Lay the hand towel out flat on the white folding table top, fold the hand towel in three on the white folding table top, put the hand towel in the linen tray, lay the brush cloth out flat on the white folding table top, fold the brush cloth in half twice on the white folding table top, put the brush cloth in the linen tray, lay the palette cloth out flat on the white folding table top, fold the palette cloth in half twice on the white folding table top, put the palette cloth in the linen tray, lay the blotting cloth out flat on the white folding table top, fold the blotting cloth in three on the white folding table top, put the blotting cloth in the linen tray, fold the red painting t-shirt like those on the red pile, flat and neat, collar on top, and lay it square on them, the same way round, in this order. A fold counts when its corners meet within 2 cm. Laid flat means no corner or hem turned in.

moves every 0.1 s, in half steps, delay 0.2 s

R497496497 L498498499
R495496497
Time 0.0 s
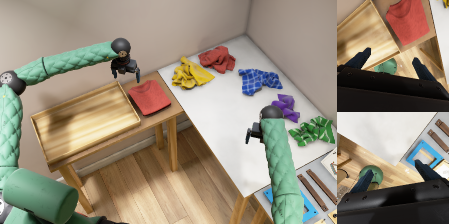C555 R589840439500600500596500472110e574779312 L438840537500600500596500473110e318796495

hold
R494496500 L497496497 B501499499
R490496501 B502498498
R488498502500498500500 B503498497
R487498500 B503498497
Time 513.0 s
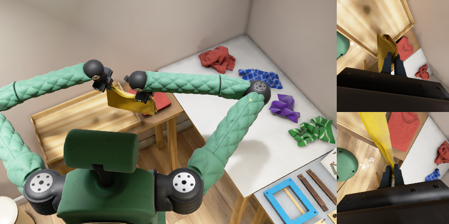C555 R466841509512594532533466588009e584801477 L417842527513594532538466586009e291805469

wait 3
R471496502502490499500 L469500486502490499500
R443498505502482499500 L436502473502480499500
R425500506502478499500 L415500467502474499500
R423502507502478499500 L417500467502474499500
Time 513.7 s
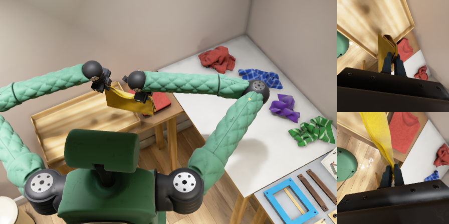C555 R462841509510594533529466589009e582801478 L413842525512594533533465588009e290805467

R425502508502478499500 L421500467502476499500
R429504507502478501500 L424500469502476499500
R433504508502478501500e445502527 L426500470500474500500e456494442
R432504510502478501500 L424500471500474500500
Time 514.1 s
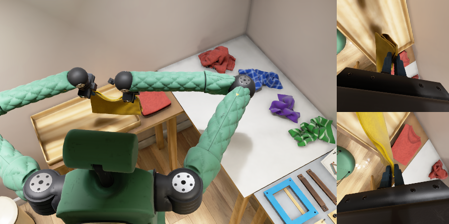C555 R446842511506594535514465592009e569802486 L395843519507593536517463592008e277805454

R430502509502478499500 L420500472502476501500
R425504508502478499500 L419504472502476501500
R425506508504478501500 L421504474502476499500
R426508512504480501500 L424506477502478501500
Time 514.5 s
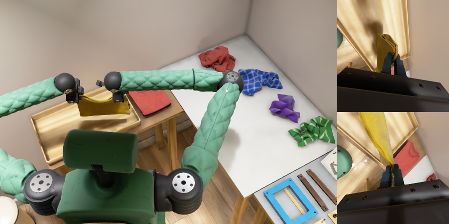C555 R431843514500593536499464593009e558802492 L378844513500593538500462593008e267804439

R425508516502480501500 L427508480502480501500
R422510519502480501500e433508520 L428508484502480501500
R418512520505480503500 L429508486502480501500
R418512518505480503500 L429510486502480501500e476492440
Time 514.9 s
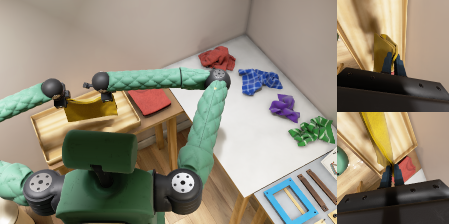C555 R414846517495593537486462591009e545803497 L361846509494592539486461591008e259804424

R424510517502482501500 L428510484502480501500
R424510517504482501500 L428510484505482503500
R424512519505482503500 L431512487505482503500
R423514523505482503500 L435514492504482501500
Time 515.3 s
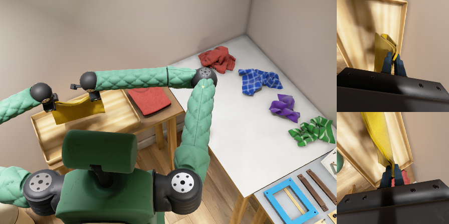C555 R396849522489592538474460588009e531804500 L346849506488591539473459587008e253802410

R423516529505484503500e433510508 L435516501505484503500
R428516532507486504500 L439518506505486503500
R429518536507486504500 L438520510505488503500
R435518534505488503500 L443520513505488503500
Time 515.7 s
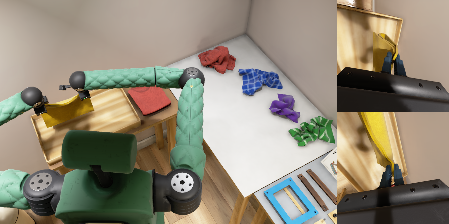C555 R380853527483590540464457583009e517806502 L331853506482590541464456582008e250801398

R460510520 L464512507
R489500505502498501500 L490502501502498501500
hold
hold
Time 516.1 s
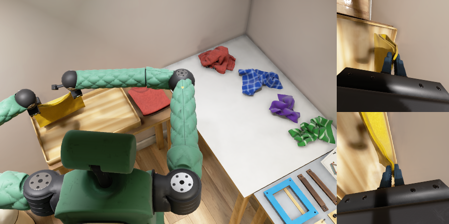C555 R368857533479589541459454579009e507808503 L321857508478588541459453578008e249801392

R503496497501500502500
L501496498
hold
hold
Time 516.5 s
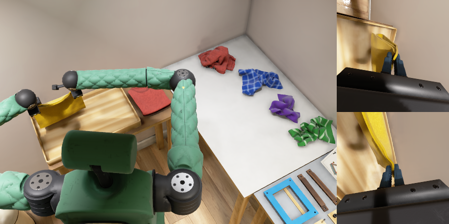C555 R369856533478588541459453579009e507809503 L321857508478588542459453578008e249801392

hold
hold
hold
hold
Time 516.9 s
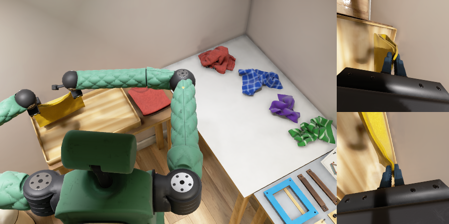C555 R368856533478588541459453579009e507809503 L321857508478588542459453578008e249801392

hold
hold
hold
hold
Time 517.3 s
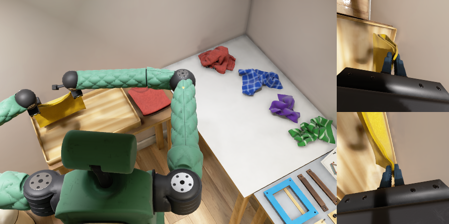C555 R369856533478588541459453579009e507809503 L321857508478588542459453578008e249801392

hold
hold
hold
hold
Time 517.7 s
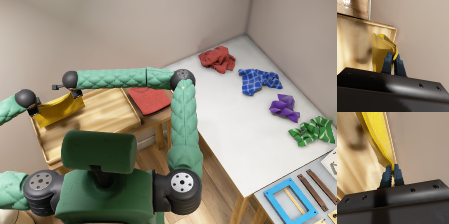C555 R369856533478588541459453579009e507809503 L321857508478588542459453578008e249801392

hold
hold
hold
hold
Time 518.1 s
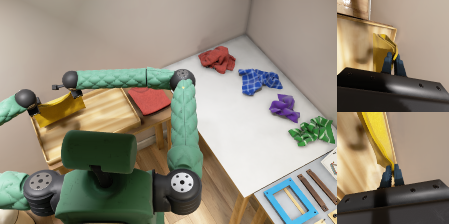C555 R369856533478588541459453579009e507809503 L321857508478588542459453578008e249801392

R500508506507500502500 L498506507505500503500
R496518516512500505500 L494516514510500505500
R496522520512500507500 L493522519512500507500
R496518520512500507500 L493520519512500507500
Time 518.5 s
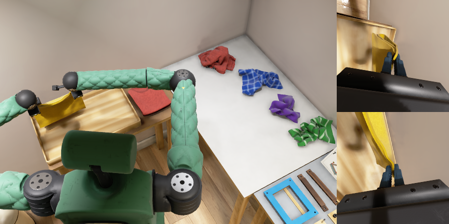C555 R368858534477587544460451577009e507809502 L321858509477587544460451577008e249801392

R499510511 L497512509509500503500
hold
R501496498
L501496498
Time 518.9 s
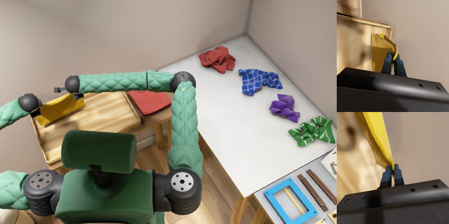C555 R367862538475583549462445574009e508812502 L319862513474583550462444573008e249802393

hold
hold
R507508489 L505508490
R511518480 L511518480
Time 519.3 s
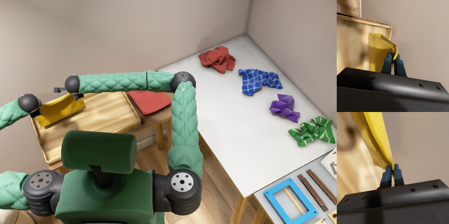C555 R367862538475583549462445574009e508812502 L319862512475583550462444573008e249802392

R513522475 L513522475
R515518473 L515518475501500502500
R518514470e508512498 L517514472
R519510467 L518510470
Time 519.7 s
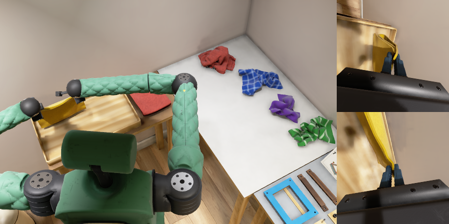C555 R369866534475583549462445574009e509815502 L321866509474583550462444573008e249803391

R519506467 L519506465
R519506467 L519506465
R517504466 L517506466
R517506466 L517506468
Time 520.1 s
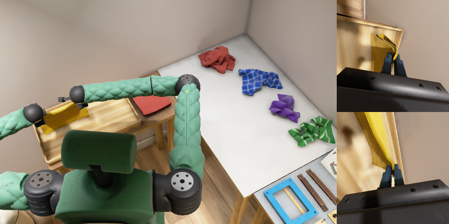C555 R372869528474583549462444574009e513816501 L325869503474583550462444573008e249803390

R519506465 L517506466
R519508467 L519506465
R519510467 L517506468
R517512468e506510498 L516510470
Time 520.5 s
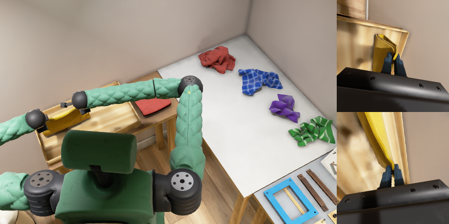C555 R376870521475583549462445574009e516818501 L328871496474583550462444573008e249803388

R516516470 L514514471
R515518475498500499500 L515516473498500499500
R514522477 L513520475
R513524479498500499500 L512526478498500499500
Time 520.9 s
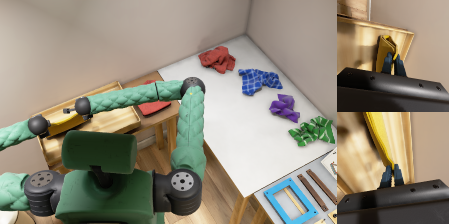C555 R379874514475583549462445574009e518820500 L331874490474583550462444573008e248803386

R512526478498500499500 L514528477496500499500
R512524478498500499500 L515524479
R510514484 L511512486
L504502493
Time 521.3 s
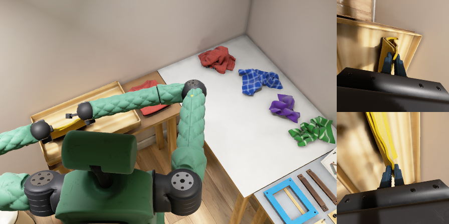C555 R381880510475585547461447575009e520824499 L333880485475584548461446575008e248804387

hold
hold
hold
hold
hold
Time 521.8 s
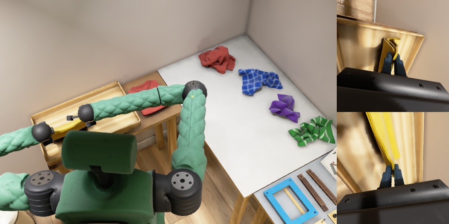C555 R382881509476585547461447575009e521825499 L334881484475584547461446575008e249805387

R506504492 L506504492499498498500
R508514485498500499500 L510512484498498499500
R511518482 L511516482498500499500e501500510
R511516482498500499500 L509516483498500499500
R511518482498500499500 L509514483498500499500
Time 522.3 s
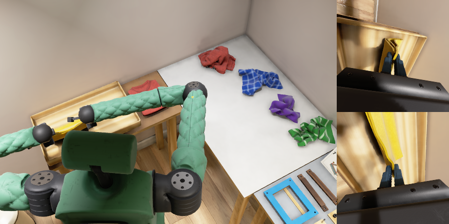C555 R383883507476586546461448576009e521826499 L335883482475585546460448575008e249805388

R509520483498500499500 L511518480496500499500
R507518483498500499500 L509516483496500499500
R507518483497500497500 L508516485497500497500
R510518484495500497500 L508518485497500497500
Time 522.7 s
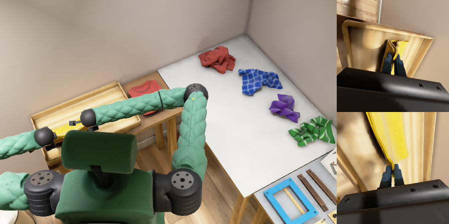C555 R385888504477587544460450577009e522828498 L337888479476586544460450577008e249805388

R510518484495500497500 L509518483496500499500
R510518484495500497500 L509520483496500499500
R509520483 L510520484495500497500
R508520485495500497500 L510520484495500497500
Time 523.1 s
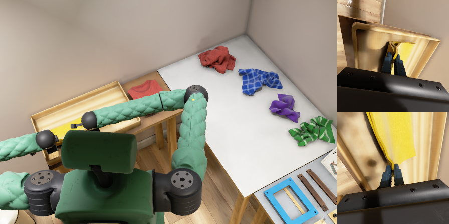C555 R386892501479588541459453579009e522831497 L338892476478588542459453578008e249806389

R506518486e496508499 L510518484495500497500
R507518488495500497500 L508520485495500497500
R509518487 L507520488
R506510492498500499500 L507512494498500499500
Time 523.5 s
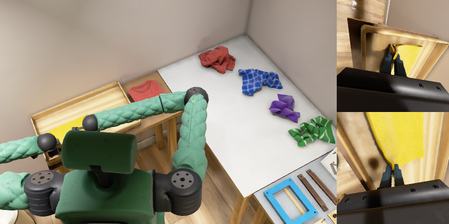C555 R387897498480590539459456580009e522833497 L340897473480590539458456580008e249808390

R503502495
L501496498
hold
hold
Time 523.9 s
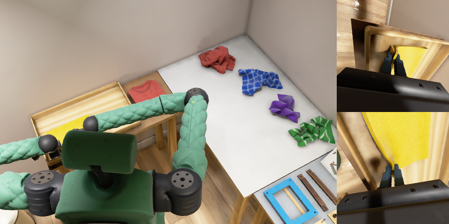C555 R388899497481591537458458581009e523834496 L341899472481591538458458580008e249809391

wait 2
R505500494 L505500494
R507504489500500500506 L505502490500500500506
R508502491 L505502490
R505500494
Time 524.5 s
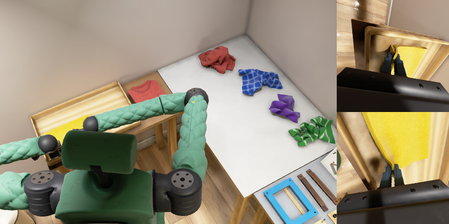C555 R388900497481591537458458581009e523835496 L341899472481591538458458580008e249809391

R503498497500500500497 L503498497
R502498499500500500493 L501498498500500500497
R502498499500500500505
R501498498500500500506 L501496498501500502509
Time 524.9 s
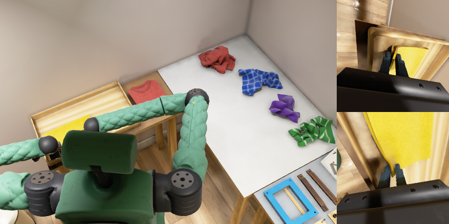C555 R389900496481591537458458581013e523835496 L341900471481591538458458580015e249809391

hold
L501496498500500500508
R504496499500500500503
hold
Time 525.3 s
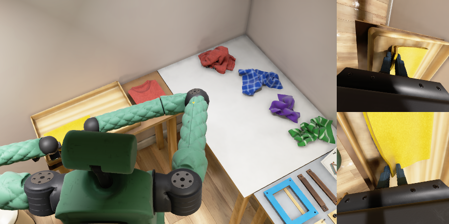C555 R389901496481591537458458581017e523835496 L341900471480590538458457580013e249809391

R503494497 L503494497
R503494497 L503492497
R504488493 L505488494
R507482489 L505482490
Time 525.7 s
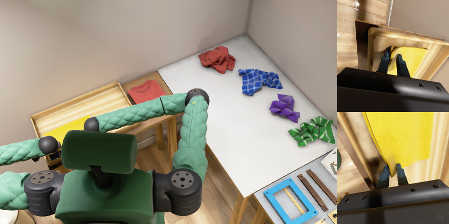C555 R389900496481591537458458581020e523835496 L341900471480591538458458580020e249809390

R508474485 L505482490
R508472485
R505480490
hold
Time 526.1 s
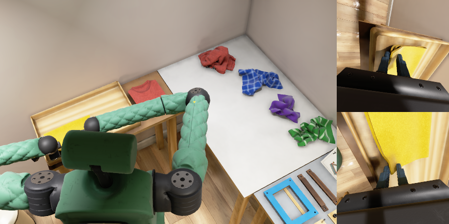C555 R390897494481591537458458581020e524834496 L342897469480591538458458580020e249808389

hold
R501498498
L503496497
hold
hold
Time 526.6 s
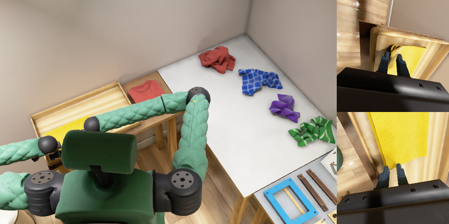C555 R391895493481591537458458581020e525833496 L342897469480591537458458580020e249808390

R503498497 L504498499
hold
hold
R501496498
